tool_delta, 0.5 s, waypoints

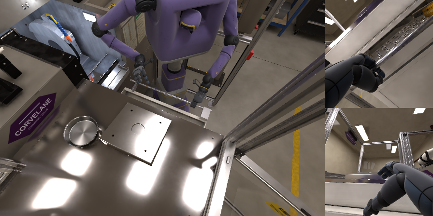R -85 763 593, 38 36 -85, -46 -73 -51, 83, tips 17 -9 105, 26 89 107, 7 89 107. L 247 956 540, -18 94 -28, 39 33 86, 0, tips 17 -41 101, 26 -46 105, 7 -46 105. Camera 2013, 3 88 48, 100 -4 0

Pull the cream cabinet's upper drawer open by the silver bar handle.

R440468480536475507500t500501500m500500500 L499546486499500499504t499511504i500496502m500497502
